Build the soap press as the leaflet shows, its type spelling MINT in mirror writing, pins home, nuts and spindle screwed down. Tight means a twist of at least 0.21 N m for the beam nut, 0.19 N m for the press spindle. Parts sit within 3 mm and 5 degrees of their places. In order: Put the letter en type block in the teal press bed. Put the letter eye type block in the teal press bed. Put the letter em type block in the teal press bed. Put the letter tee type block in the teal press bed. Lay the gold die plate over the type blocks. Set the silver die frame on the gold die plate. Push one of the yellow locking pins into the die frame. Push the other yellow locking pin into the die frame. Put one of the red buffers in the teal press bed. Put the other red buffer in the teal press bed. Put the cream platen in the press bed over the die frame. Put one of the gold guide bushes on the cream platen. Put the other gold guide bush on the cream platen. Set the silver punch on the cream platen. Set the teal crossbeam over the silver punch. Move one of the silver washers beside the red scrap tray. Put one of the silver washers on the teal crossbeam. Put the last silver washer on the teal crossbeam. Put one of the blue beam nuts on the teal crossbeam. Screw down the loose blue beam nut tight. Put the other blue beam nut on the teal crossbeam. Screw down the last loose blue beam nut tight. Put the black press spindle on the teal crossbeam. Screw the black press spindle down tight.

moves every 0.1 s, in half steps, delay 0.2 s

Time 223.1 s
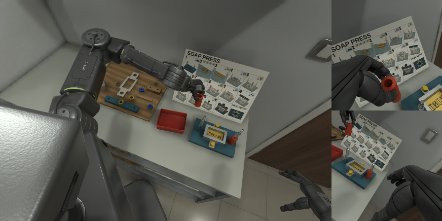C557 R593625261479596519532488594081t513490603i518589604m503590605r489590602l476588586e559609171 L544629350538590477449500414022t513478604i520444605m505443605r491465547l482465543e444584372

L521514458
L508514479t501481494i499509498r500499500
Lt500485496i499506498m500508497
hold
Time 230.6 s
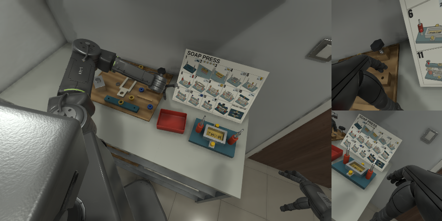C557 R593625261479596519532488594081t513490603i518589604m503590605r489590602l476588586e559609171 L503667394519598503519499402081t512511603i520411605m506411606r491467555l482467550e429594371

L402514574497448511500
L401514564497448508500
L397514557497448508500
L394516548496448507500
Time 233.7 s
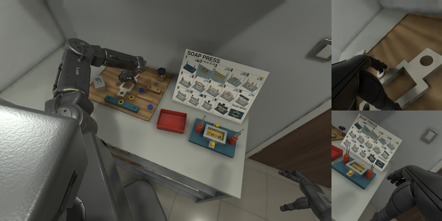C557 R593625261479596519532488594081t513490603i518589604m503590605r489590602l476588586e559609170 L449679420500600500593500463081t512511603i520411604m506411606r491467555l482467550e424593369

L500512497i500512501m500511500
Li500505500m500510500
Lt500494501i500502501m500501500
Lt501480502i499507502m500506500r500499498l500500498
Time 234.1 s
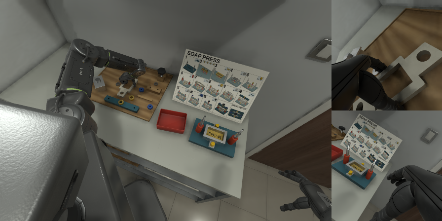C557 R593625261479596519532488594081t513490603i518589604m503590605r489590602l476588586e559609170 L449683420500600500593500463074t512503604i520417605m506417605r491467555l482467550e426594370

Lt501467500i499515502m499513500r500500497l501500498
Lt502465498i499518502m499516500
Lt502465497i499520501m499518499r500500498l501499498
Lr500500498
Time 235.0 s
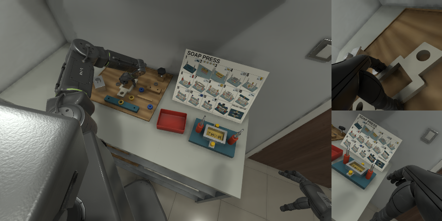C557 R593625261479596519532488594081t513490603i518589604m503590605r489590602l476588586e559609170 L449683420500600500593500462070t513501605i520418605m505418605r492467550l482466546e426594370

L536464482500534500500
L547460480500542500500
L554460476500548500500t501465497r500499499l500499499
L563460473500550500500
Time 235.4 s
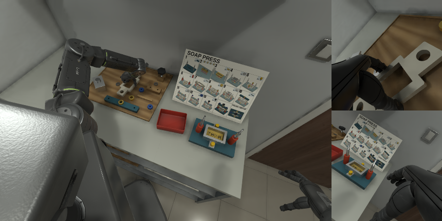C557 R593625261479596519532488594081t513490603i518589604m503590605r489590602l476588586e559609170 L453679419500600499587500452070t513501605i520418605m506418605r492466549l482466544e422593369

L566460470500552500500
L569458468501552499500
L572458465501552499500r500499499l500499500
L573458464501552499500
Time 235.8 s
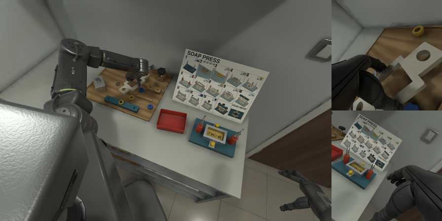C557 R593625261479596519532489594081t513490603i518589604m503590605r489590602l476588586e559609170 L462673415500600499572500431070t512501605i520418605m506418605r492465548l482466543e419593368

L576458461500552500500
L579458458500552500500
L583460454500552500500
L587460450499552499500
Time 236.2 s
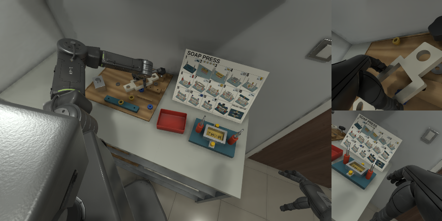C557 R593625261479596519532488594081t513490603i518589604m503590605r489590602l476588586e559609170 L473667410500600500550500413070t512501605i520418605m506418605r492464547l481465543e418592368

L592460443499554499500
Re501500501 L598456434499554499500e539480512
L602452427500552500500
L608450422500550500500
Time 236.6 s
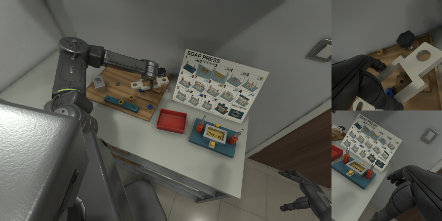C557 R593625261479596519532488594081t513490603i518589604m503590605r489590602l476588586e559609170 L487661403500600500523500403070t512501605i520418605m506418605r492464547l481465543e421591369

L611452416500548500500
L614454411499546499500e582466510
L614454408499542499500e595460507
L613454407499538499500e603458501
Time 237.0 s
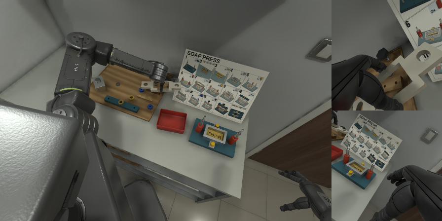C557 R593625261479596519532489594081t513490603i518589604m503590605r489590602l476588586e559609170 L503654391499600500496500400070t512501605i520418605m506418605r492464547l481465543e429587371

L611456405500532500500e605458497
L610458404500528500500e613458489
L610456401499524499500e619444477
L609456399499518499500e627434465
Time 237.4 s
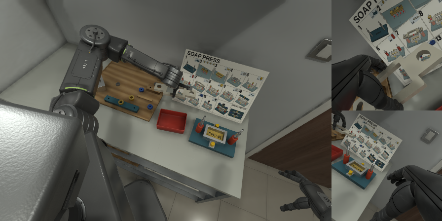C557 R593625261479596519532489594081t513490603i518589604m503590605r489590602l476588586e559609170 L521648377499600500475499403070t512501605i520418605m506418605r492464547l481465543e444581371

L607456401499514499500e631426449
L606454399e632424435
L604456401e629434424
L603456399e624438412
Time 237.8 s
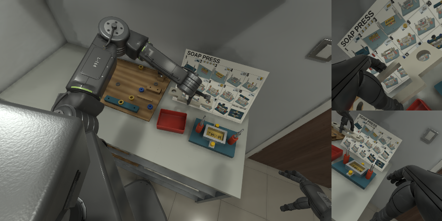C557 R593625261479596519532488594081t513490603i518589604m503590605r489590602l476588586e559609170 L538642362499600499464499407070t512501605i520418605m506418605r492464547l481465543e463572367

L600460399501498499500e617450405
L594470399501496499500e611460399
L587482403501494499500e603476399
L573504417499498499500e585496416
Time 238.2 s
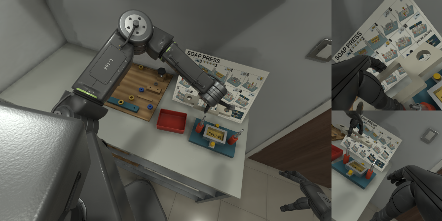C557 R593625261479596519532488594081t513490603i518589604m503590605r489590602l476588586e559609170 L555636346499600499463499407070t512501605i520418605m506418605r492464547l481465543e482561354

L555524436499502499500
L534536460499506499500t503466497
L516536479500506497500
L504526493
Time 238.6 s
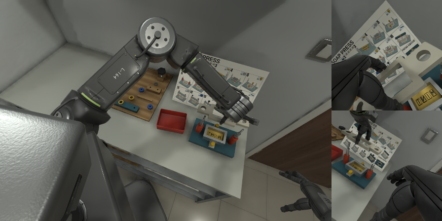C557 R594625261479596519532488594081t513490603i518589604m503590605r489590602l476588586e559609170 L567635333499600500465499406070t512501605i520418605m506418605r492464547l481465543e496559340

hold
hold
hold
hold
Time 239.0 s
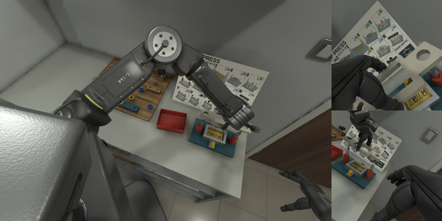C557 R593625261479596519532488594081t513490603i518589604m503590605r489590602l476588586e559609170 L570640330500600500462499407070t513501605i520418605m506418605r492464547l481465543e499562338

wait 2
L494498503
hold
L494498503t501466497
hold
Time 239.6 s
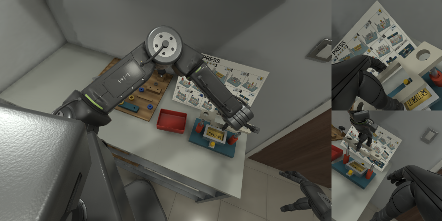C557 R593625261479596519532488594081t513490603i518589604m503590605r489590602l476588586e559609170 L570641330500600500462500407070t513501605i520418605m506418605r492464547l481465543e499562339

hold
L499506501501502501500
L500516500501502504500
L499534499
L497546497
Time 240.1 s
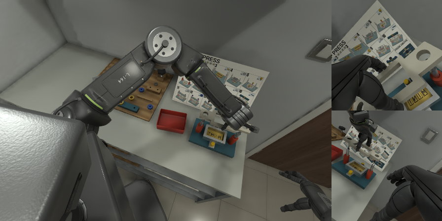C557 R593625261479596519532488594081t513490603i518589604m503590605r489590602l476588586e559609170 L570641330500600500462500407070t513501605i520418605m506418605r492464547l481465543e499562339

L496550498
L496546498
L496540498
L496538498
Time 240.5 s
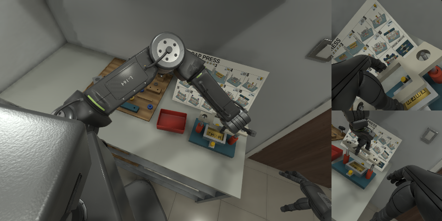C557 R593625261479596519532488594081t513490603i518589604m503590605r489590602l476588586e559609170 L570648330498600500461499408070t513501605i520418605m506418605r492464547l481465543e502566338

L494542500e510540504
L496548501e510544504
L496546501e510544504
L497540503
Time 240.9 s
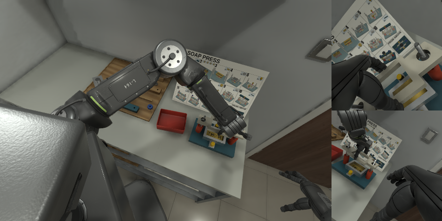C557 R593625261479596519532488594081t513490603i518589604m503590605r489590602l476588586e559609170 L570654330498600500461499408070t513501605i520418605m506418605r492464547l481465543e503571338

L497532500
L496528498e506534503
Le503524503
hold
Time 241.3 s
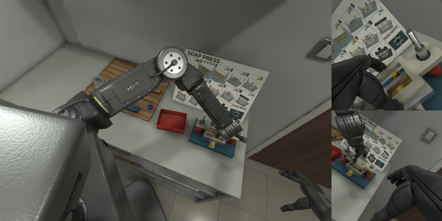C557 R593625261479596519532488594081t513490603i518589604m503590605r489590602l476588586e559609170 L570662330498600500461499408070t513501605i520418605m506418605r492464547l481465543e504577339

L497502503t500466497
hold
hold
Lt500474499i500514501m500513500
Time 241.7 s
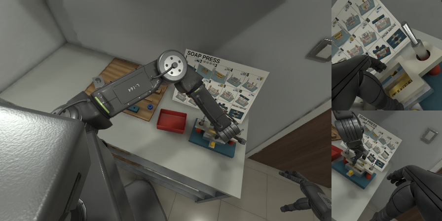C557 R593625261479596519532488594081t513490603i518589604m503590605r489590602l476588586e559609170 L570664330498600500461499408070t512501605i520418605m506418605r492464547l481465543e505579339

L499498501t500491501i500505501m500504500
L499496501t500501500i500499500m500499500
L499492501t500501500i500498500
L497486500t500501500i500498500m500498500
L496480501t500501500i500498500m500497500
L496474501t500504499i500496499m500494500r500501501l500501501
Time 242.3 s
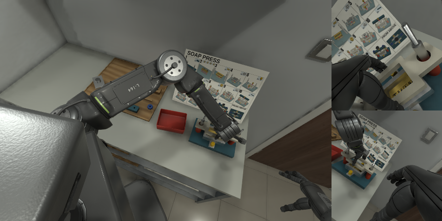C557 R593625261479596519532488594081t513490603i518589604m503590605r489590602l476588586e559609170 L570664330498600500461499408075t512504604i520416605m506416605r492464547l481465543e505579339

L499472501t501505499l500500502
L499478501t501505499i500497499r500502505l500501503
Lr500501504l501502505
L497494500
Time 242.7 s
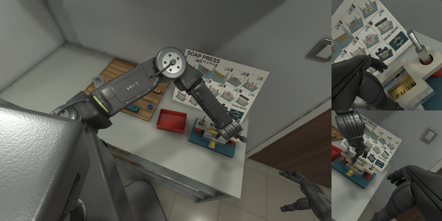C557 R593625261479596519532488594081t513490603i518589604m503590605r489590602l476588586e559609170 L570660330498600500461500408081t513508604i520412604m506411605r492465548l481465544e504577340

Lr500500502l500500502
Ll500500501
Lr500500502l500500501
hold
Lr500500502
Ll501500501
hold
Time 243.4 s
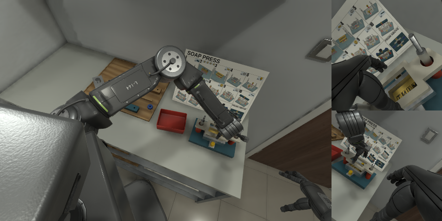C557 R593625261479596519532488594081t513490603i518589604m503590605r489590602l476588586e559609170 L570659330498600500461499408081t513510603i520411604m506410605r492466554l482467549e504577340

Lr500500501
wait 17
L484482510499504499500
L470464520499508496500
L445442538497514494500e437446552
L422430552497518494500
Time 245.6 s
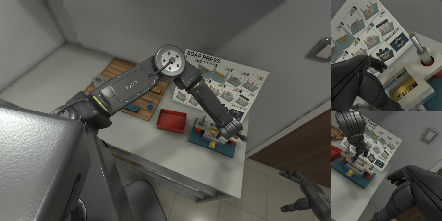C557 R594625261479596519532488594081t513490603i518589604m503590605r489590602l476588586e559609170 L569658331498600500461499408081t513510603i520411604m506410605r492466556l482467550e503576340

L402428566497520494500
L389432572497522494500
L379442573494522494500
L372452572494522494500t499493501i500506501m500503500e324506588
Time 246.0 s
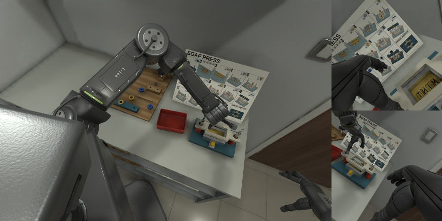C557 R593625261479596519532488594081t513490603i518589604m503590605r489590602l476588586e559609170 L558648339502600499452500412081t513510603i520411604m506410605r492466556l482467550e491567350

L367466569494520494500t499487501i500512501m500508500e308542583
L364482566494520494500t500485501i500515501m500512500e299574570
L363500565494518494500t500488500i500512500m500512500e294600550
L361514563496516493500t500490500i500511500m500512500e296612523
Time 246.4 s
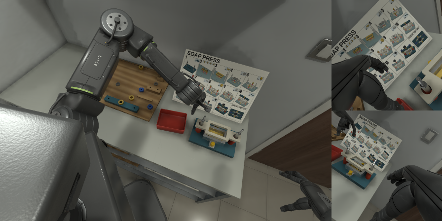C557 R593625261479596519532488594081t513490603i518589604m503590605r489590602l476588586e559609170 L540641350505600496442500418070t512501605i520420605m506416605r492466556l482467550e465566364

L361526560496512493500t500493500i500505500m500511500e296616498
L360534559496510493500i500504500m500505500
L363544556494508494500t500499500i500501500m499500500
L363550556494508494500t500491499i500505499m500503499r500500499l500500499
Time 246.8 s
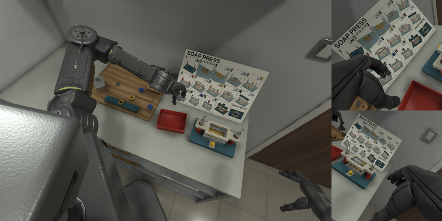C557 R593625261479596519532488594081t513490603i518589604m503590605r489590602l476588586e559609170 L519643360509599492435500424045t513489605i520432605m506431605r492466556l482467550e433582371

L367556555493506493500t500499500i500501500m500503500r499500500l500501500
L369558553493504493500t500493499i500504500m500505499r500500499l500500499
L369560553493502493500t500504500i500498500m500501500r500500501l500500501
L369560553495500491500i500498500m500499500
